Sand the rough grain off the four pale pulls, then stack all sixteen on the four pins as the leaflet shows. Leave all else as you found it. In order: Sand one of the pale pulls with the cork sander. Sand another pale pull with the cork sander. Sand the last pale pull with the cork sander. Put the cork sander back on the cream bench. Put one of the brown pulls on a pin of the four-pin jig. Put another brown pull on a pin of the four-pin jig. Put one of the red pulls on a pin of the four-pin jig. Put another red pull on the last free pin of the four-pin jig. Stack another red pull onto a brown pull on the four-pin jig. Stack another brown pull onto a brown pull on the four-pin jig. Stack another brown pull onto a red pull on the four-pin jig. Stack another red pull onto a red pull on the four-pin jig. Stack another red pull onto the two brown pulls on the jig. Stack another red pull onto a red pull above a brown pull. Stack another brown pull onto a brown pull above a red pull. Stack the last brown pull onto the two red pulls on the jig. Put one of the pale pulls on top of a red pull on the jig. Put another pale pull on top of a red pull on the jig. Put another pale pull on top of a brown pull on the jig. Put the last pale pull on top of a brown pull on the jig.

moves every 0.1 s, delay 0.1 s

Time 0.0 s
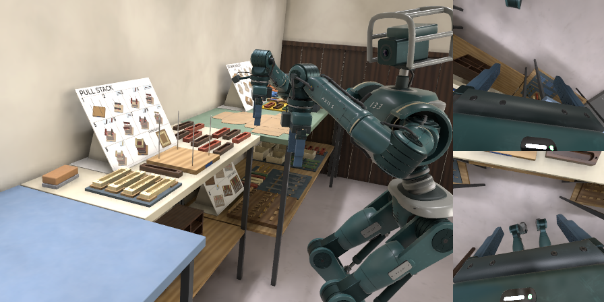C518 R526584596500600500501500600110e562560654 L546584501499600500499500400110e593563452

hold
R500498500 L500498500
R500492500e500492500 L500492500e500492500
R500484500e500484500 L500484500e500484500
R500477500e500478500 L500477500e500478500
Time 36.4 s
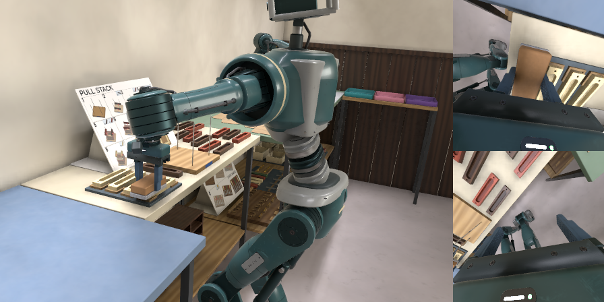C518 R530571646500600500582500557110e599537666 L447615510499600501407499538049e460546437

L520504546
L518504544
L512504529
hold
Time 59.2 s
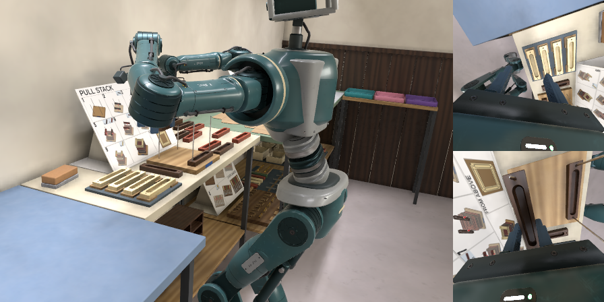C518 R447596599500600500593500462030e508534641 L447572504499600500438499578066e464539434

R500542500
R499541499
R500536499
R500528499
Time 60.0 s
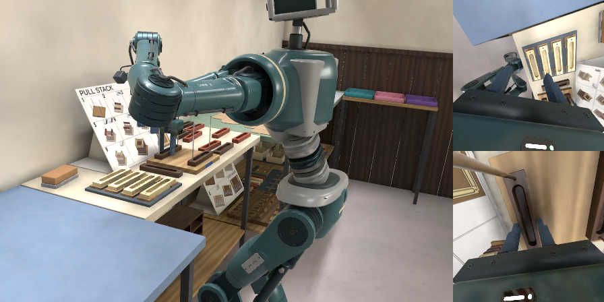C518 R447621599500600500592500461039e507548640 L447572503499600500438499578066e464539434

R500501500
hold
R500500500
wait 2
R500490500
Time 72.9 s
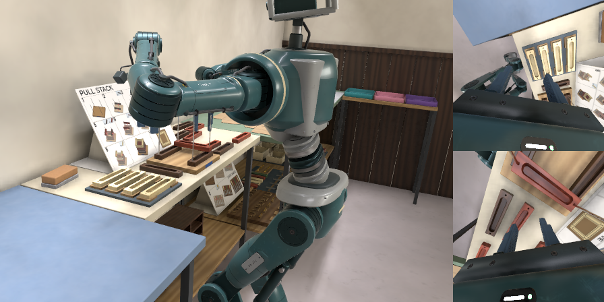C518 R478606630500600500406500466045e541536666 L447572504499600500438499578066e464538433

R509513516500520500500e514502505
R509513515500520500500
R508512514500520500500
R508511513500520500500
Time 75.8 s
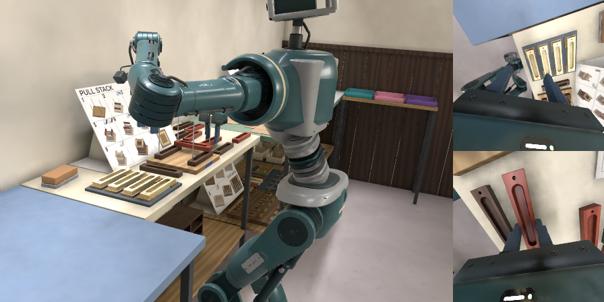C518 R487619644500600500411501545030e553542670 L447572503499600500438499578066e464538434

R500485500
hold
hold
R500500500
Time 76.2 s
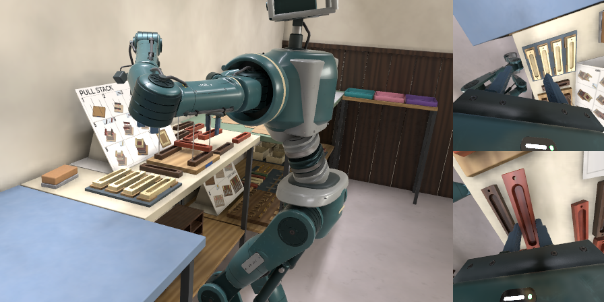C518 R487612644501600499411501545030e555539670 L447572503499600500438499578066e464538434

hold
R500499499500499500500
R496497495500495500500
R491494489500491500500
R487491484500488500500
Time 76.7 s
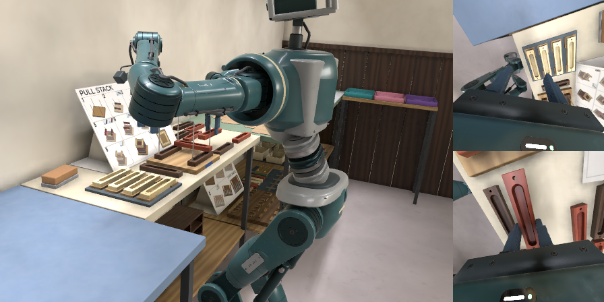C518 R486611643501600499409501541030e554539670 L447572504499600500438499578066e464538434

R486489480500486500500
R485487477500483500500
R484486474500481501500e477490492
R484485472500481500500
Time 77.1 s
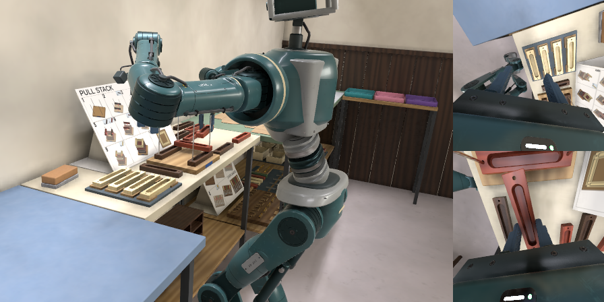C518 R480606634501600500402501520030e546537668 L447572504499600500438499578066e464538434

R485485471500481500500
R487484470500480500500
R489484470500480500500
R492484470499480500500
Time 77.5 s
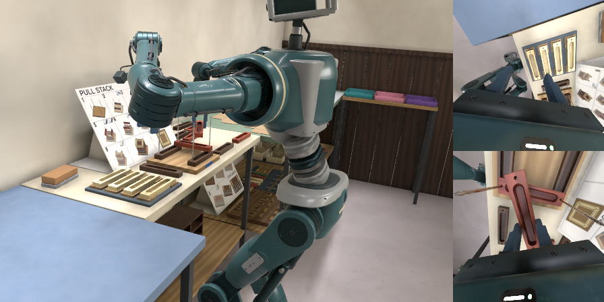C518 R474599622500600500400500491029e536534664 L447572504499600500438499578066e464539434

R495484471499480500500
R496483471500480500500
R497483471500480500500
R496484473500480500500
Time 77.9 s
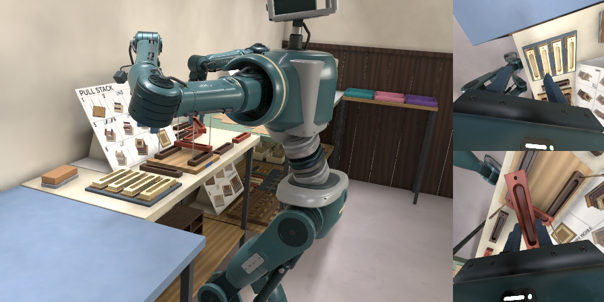C518 R472593610501600500407500463029e528531659 L447572504499600500438499578066e464539434

R495485475500481500500
R492484476500481500500
R491485478500480500500
R490486480500480500500
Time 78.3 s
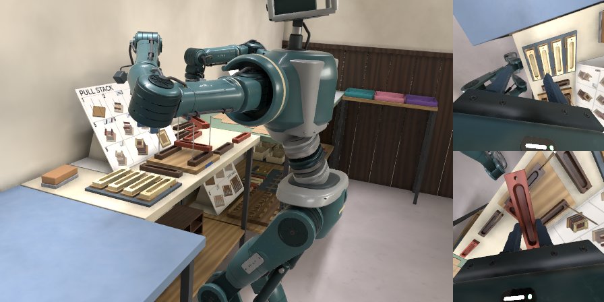C518 R469586599500600500421500438029e521528654 L447572503499600500438499578066e464539434

R489486481500480500500
R488487483499481500500
R489488485499481500500
R490489487500483500500
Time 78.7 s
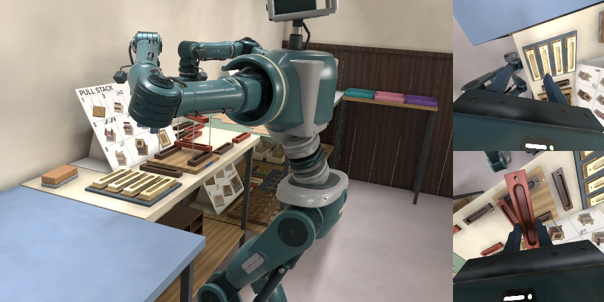C518 R464580592501600499442500419029e515526648 L447572503499600500438499578066e464539434

R491490489500485501500
R493493492500489501500
R495496495500492500500
hold
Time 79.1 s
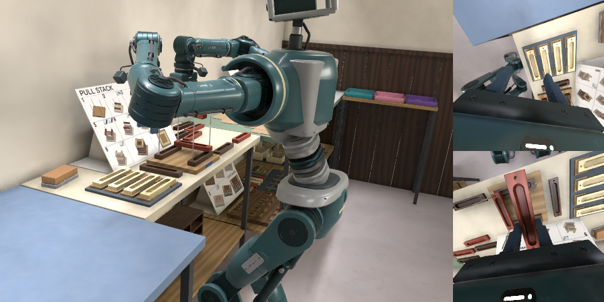C518 R461577587500600499459499409029e511524643 L447572503499600500438499578066e464539434

R499499499
R500500500500500500500
hold
R500500500
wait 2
R491501493
R483503486500499500500
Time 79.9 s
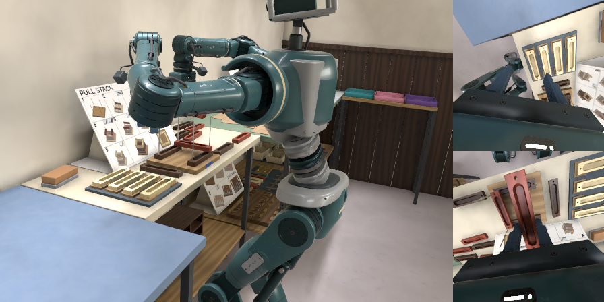C518 R460576587500600499461500408029e511524642 L447572504499600500438499578066e464539434

R483506485
R487508489
R493508495
R498508498
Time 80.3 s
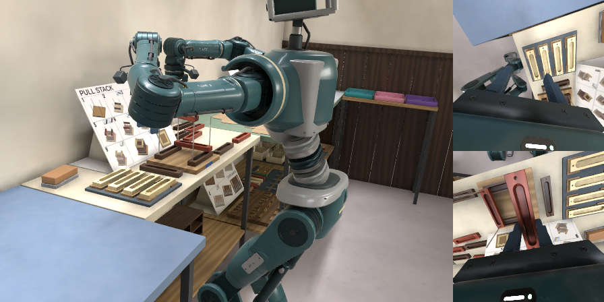C518 R454579582500600500462500407029e506525636 L447572503499600500438499578066e464539434

R500509500
R500510500
R500514500
R499520500
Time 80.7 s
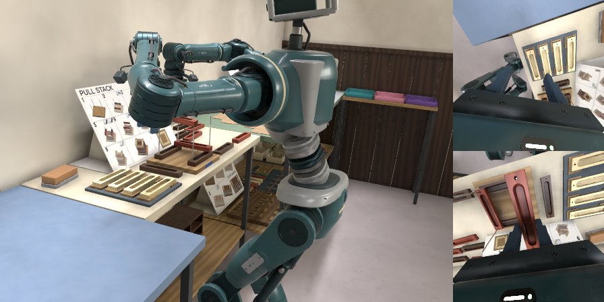C518 R454583581500600500462500407029e505527636 L447572504499600500438499578066e464539434

R499532500
R499544500
R499550500
R499550500
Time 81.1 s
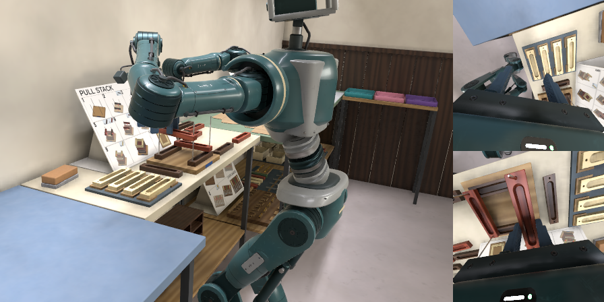C518 R454598581501600500462500407029e504534636 L447572504499600500438499578066e464539434

R499543500
R499533500
R499521500
R499511500500500501515
